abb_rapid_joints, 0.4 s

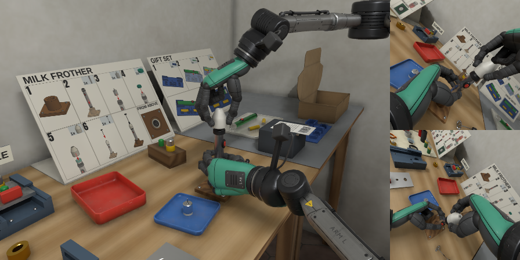R joints 98 30 -91 100 69 -58 39, 531 30 178, -1 1 -100, 80 60 0, 24, tips 14 27 124, 23 65 125, 6 68 125, -10 43 56, -22 42 51. L joints 4 21 -33 112 -44 -29 144, 527 36 88, 63 -76 -17, -77 -64 0, 16, tips 16 -31 124, 25 -62 125, 7 -62 125, -10 -42 56, -22 -41 51. Torso joints 238. Base. Camera 196 570 383, 56 -75 -34, -81 -59 -2
T_ROB_R: MoveAbsJ [98.2,30.4,-91.1,99.9,68.6,-58.4,38.9], vmax, fine, tool0;
T_ROB_R: g_MoveTo 24.4;
T_ROB_R: Set_thumb [14.3,27.0,124.0];
T_ROB_R: Set_index [23.5,65.1,125.4];
T_ROB_R: Set_middle [5.9,67.7,125.1];
T_ROB_R: Set_ring [-9.8,42.9,55.8];
T_ROB_R: Set_little [-22.0,42.1,50.7];
T_ROB_L: MoveAbsJ [4.3,21.4,-33.0,112.0,-43.8,-29.0,144.0], vmax, fine, tool0;
T_ROB_L: g_MoveTo 15.8;
T_ROB_L: Set_thumb [15.8,-31.1,124.0];
T_ROB_L: Set_index [25.3,-62.0,124.8];
T_ROB_L: Set_middle [6.7,-61.9,124.9];
T_ROB_L: Set_ring [-10.0,-42.5,56.0];
T_ROB_L: Set_little [-21.7,-41.3,50.9];
Set_torso [238.0];
Set_base [0.0,0.0,0.0];

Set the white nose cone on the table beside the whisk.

T_ROB_R: MoveAbsJ [96.8,31.0,-89.5,94.6,83.4,-53.5,11.0], vmax, fine, tool0;
T_ROB_R: g_MoveTo 9.4;
T_ROB_R: Set_thumb [16.1,43.0,120.1];
T_ROB_R: Set_index [22.8,56.8,123.3];
T_ROB_R: Set_middle [5.9,60.7,123.1];
T_ROB_R: Set_ring [-9.9,43.1,55.7];
T_ROB_R: Set_little [-21.6,42.2,50.6];
T_ROB_L: MoveAbsJ [4.2,21.3,-32.9,112.1,-43.9,-28.9,144.1], vmax, fine, tool0;
T_ROB_L: g_MoveTo 1.2;
T_ROB_L: Set_thumb [21.0,-67.1,107.0];
T_ROB_L: Set_index [21.0,-43.8,117.1];
T_ROB_L: Set_middle [5.5,-45.2,117.1];
T_ROB_L: Set_ring [-10.3,-41.9,56.3];
T_ROB_L: Set_little [-21.1,-40.8,51.2];
